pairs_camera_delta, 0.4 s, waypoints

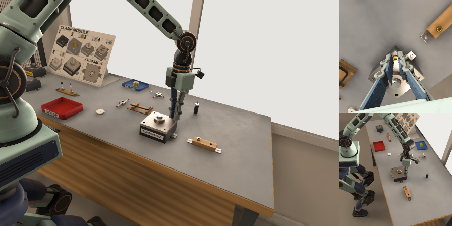R 21 6 791, -11 86 49, 57 46 -68, 12. Base. Camera 468, 11 -86 -49

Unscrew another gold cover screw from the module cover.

position x=-1 y=+0 z=-1 rotation rx=+5.6 ry=-44.1 rz=-24.9 grip=-12 | base forward=+0 left=+0 turn_left=+0.0
